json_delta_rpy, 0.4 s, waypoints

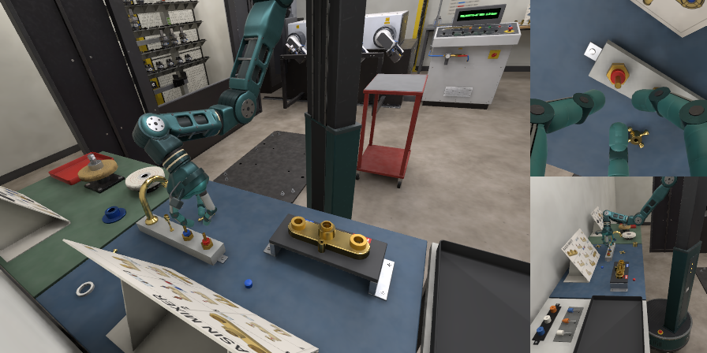R 440 279 135, 1 0 -100, 65 -76 0, 29, tips 0 -23 153, 20 11 153, -20 11 153. Base. Camera 408 827 568, -23 -81 -54, -94 34 -10

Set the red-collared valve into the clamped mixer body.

{"arm": {"position": {"x": 0.6, "y": 4.2, "z": -30.9}, "grip": 0.10, "thumb": {"thumb_x": 0.0, "thumb_y": 7.6, "thumb_z": 0.0}, "index": {"index_x": -7.1, "index_y": -4.2, "index_z": 0.1}, "middle": {"middle_x": 6.8, "middle_y": -4.0, "middle_z": 0.1}}, "base": {"forward": -0.2, "left": 0.0, "turn_left": 0.0}}
